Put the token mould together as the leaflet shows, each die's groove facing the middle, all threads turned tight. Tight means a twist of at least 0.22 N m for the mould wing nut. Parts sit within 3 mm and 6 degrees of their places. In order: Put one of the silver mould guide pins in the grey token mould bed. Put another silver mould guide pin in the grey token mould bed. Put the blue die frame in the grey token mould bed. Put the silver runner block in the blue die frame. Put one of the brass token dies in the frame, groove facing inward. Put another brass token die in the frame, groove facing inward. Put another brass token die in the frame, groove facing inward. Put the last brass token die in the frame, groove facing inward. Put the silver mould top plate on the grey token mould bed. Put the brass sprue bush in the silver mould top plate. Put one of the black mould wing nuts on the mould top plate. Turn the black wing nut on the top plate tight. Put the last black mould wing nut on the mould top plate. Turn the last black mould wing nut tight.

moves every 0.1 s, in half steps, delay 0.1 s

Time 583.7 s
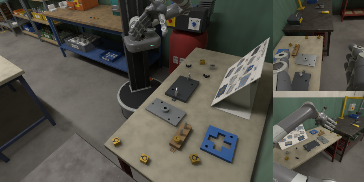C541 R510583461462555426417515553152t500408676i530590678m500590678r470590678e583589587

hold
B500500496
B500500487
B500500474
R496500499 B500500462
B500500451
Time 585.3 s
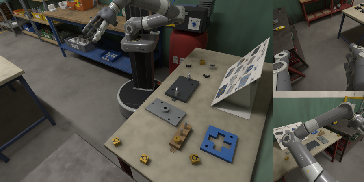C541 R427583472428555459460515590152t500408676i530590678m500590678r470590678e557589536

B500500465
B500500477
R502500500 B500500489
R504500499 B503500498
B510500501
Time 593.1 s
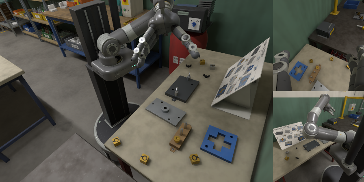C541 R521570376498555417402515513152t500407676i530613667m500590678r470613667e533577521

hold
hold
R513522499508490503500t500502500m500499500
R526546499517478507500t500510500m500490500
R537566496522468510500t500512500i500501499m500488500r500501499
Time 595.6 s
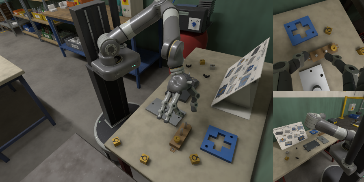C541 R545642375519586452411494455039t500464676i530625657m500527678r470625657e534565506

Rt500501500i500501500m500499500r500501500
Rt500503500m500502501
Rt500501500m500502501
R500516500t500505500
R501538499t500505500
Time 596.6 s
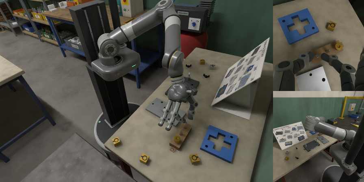C541 R546656375518586453411494455017t500477675i530620661m500517676r470621660e538573503

R499530499i500505496m500507502r500504496
R497516500i500505496
R499506501
Ri500504496
Ri500502498
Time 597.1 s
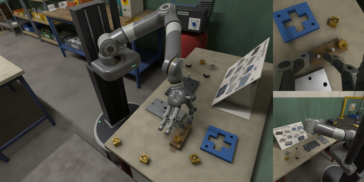C541 R545662375518586452411494455024t500475675i530623658m500522678r470621660e539576503

hold
hold
hold
hold
Re492472491
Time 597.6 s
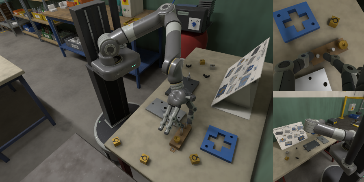C541 R545662375518586452411494455024t500475675i530624657m500522678r470621660e539576503

Re484446485
Re480440481
Re479442476
Re476442476
Re476446476
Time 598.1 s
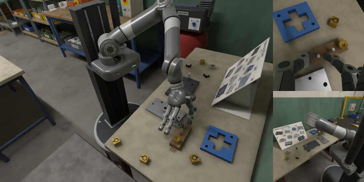C541 R545662375518586452411494455024t500475675i530624657m500523678r470621660e533560497

Re475448472
Re473450470
Re472454472
R500498500e470456470
Re472458469
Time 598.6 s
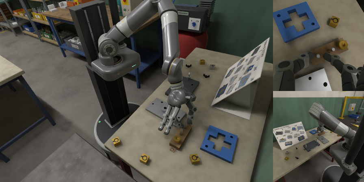C541 R545662375518586452411494455024t500475675i530624657m500523678r470621660e526547489

Re472462469
Re472466469
Re473470470
Re473472470
Re475474472
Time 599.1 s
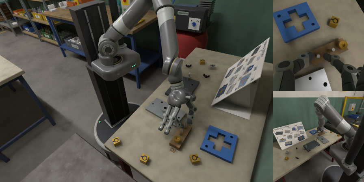C541 R545662375518586452411494455024t500475675i530624657m500523678r470621660e518537481

Re476478473
Re477480475
Re480484478
Re481486479
R500500500e483488481
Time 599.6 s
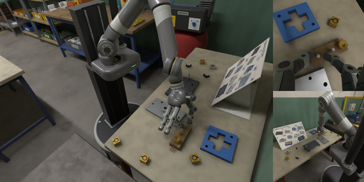C541 R545662375518586452411494455024t500475675i530624657m500523678r470621660e512532474

Re485490484
Re487492485
Re488492487
Re489492488
Re489494488
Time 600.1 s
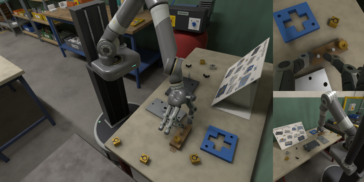C541 R545662375518586452411494455024t500475675i530624657m500523678r470621660e508530470

Re491494490
Re492494491
Re492496491
Re493496493
Re493496493
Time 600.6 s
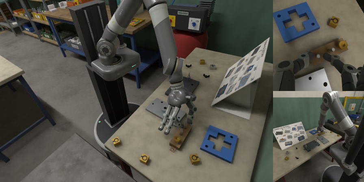C541 R545662375518586453411494455024t500475675i530624657m500523678r470621660e506528468

hold
Re495498494
Re493496493
hold
Re495498494
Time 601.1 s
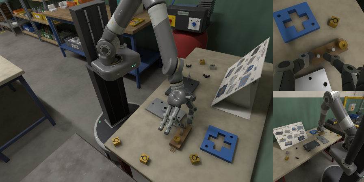C541 R545662375518586453411494455024t500475675i530624657m500523678r470621660e505528466

hold
Re495498494
hold
Rt500504500m500496500r500504497e496498496
R500502500
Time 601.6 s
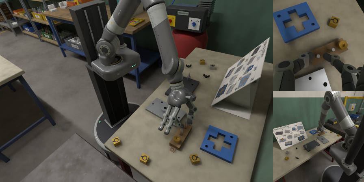C541 R545662375518586453411494455024t500475675i530624657m500523678r470621660e503527465

Rm500496500
R500502500t500504500m500496500
Rt500504500m500496500
Rm500496500
Rt500504500m500496500
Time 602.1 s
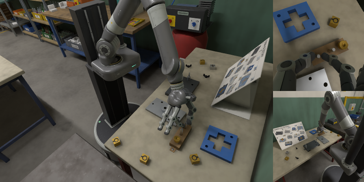C541 R546663375518586453411494455012t500481675i530624657m500516678r470625657e504527464

Rm500496500
Rt500501500m500497499
Rt500506497i500495504m500489495r500495504
R500490500t500511495i500493506m500482491r500493506
R500470500t500513494i500493506m500480490r500493506
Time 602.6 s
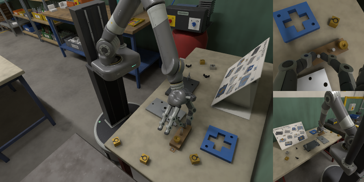C541 R546662375518586453411494455008t500483675i530622659m500513677r470622659e503527465

R500450503i500492506m500480491r500492506e475478526
R504434513i500492506r500492506e468474537
R512438535i500492506r500492506e470474551
R526460571500496500500i500492505r500492505e476478560
R533480594499494501500i500492505r500492505e481484563
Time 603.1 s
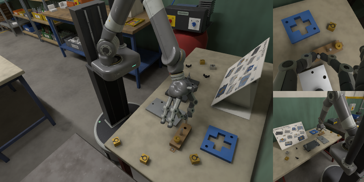C541 R547648381519586453411494454006t500484675i530611668m500513677r470611668e495520476

R536490600499494501500i500493504r500493504e484488560
R536496600500494500500i500493504r500493504e488494562
R536498602500494500500e491500565
R537498604500494500500i500495502r500496502e492502566
R536500602501494501500
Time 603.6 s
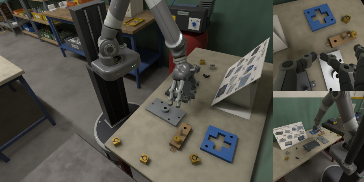C541 R557646409522586453414494449006t500484675i530600674m500513677r470600674e492519494

R536502602501494501500i500497501r500497501
R534502601500494500500i500497501
R536504600500494500500r500497501
R535506595500494500500
R533512594500494500500
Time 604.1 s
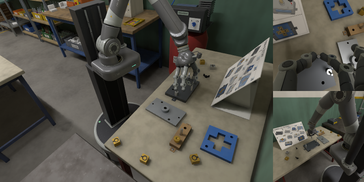C541 R567647437524586455417493444006t500484675i530595676m500513677r470596676e490522511

R531516591501494499500
R527524578503496500500
R521536556501496501500
R512538535
R506520516
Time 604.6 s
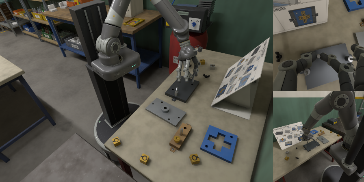C541 R575654457525586456420493441006t500484675i530595676m500513677r470595676e493528522

hold
hold
hold
R499506499501500499500
R499512499
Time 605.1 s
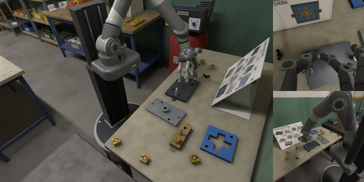C541 R575655458526586456420494441006t500484675i530595676m500513677r470595676e494528522

R500516497
R500516497
R499516499
R499516501
R500518500
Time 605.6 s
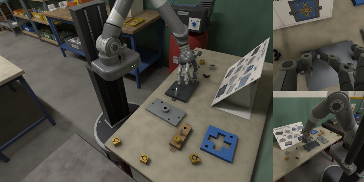C541 R575660458526586456420494441006t500484675i530595676m500513677r470595676e497530523

R499518499
R500512500
hold
hold
hold
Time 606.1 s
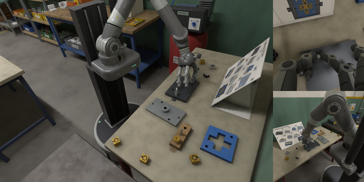C541 R575663458526586456420494441006t500484675i530595676m500513677r470595676e498532523

R500502500t500509497m500485494r500499500
R499504499t500503499m500495498r500499500
Rt500499500m500501500r500501500
R500500500t500498500m500502500r500501500
R500482500t500496500m500503500
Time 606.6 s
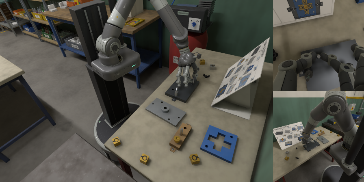C541 R575663458526586456420494441009t500483675i530595676m500515677r470596676e499532523

R499458499t500496500m500503500e471476486
R497440494t500490500i500514493m500510500r500514492e460466479
R494434484500502500500t500492501i500517491r500519489e459466478
R483446454500508500500i500516490r500520488e472472472
R469464420500514500500i500516489m500503501r500516489e488478465
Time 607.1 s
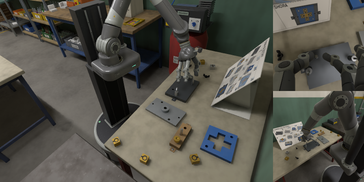C541 R573649453525586456418494443029t500473676i530610668m500525677r470613666e490524517

R463480402500516500500t500498500i500513490r500510492e501484462
R460490399499516499500i500509493r500506495e511490461
R460496399497516500500t500499500i500503497r500503497
R460498399499516501500i500505496r500504496
R461498397500516500500r500503497
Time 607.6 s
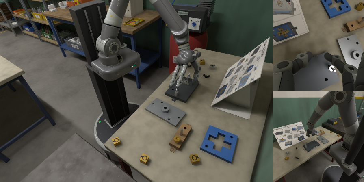C541 R563646428519586453411494454032t500472676i530621660m500526678r470622659e492521506

R460498399499516499500i500503497r500504496
R461498400499516499500
R463500402499516501500
R463502402499516501500
R463502405500516500500
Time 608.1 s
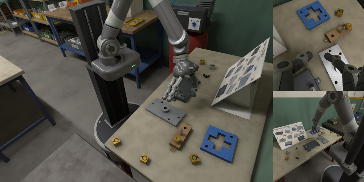C541 R551646398510586450405494470032t500471676i530624657m500526678r470622660e499522492

R462502407499514499500
R462506407499514499500
R466510412500514500500
R468516416500512500500
R474526435499510499500
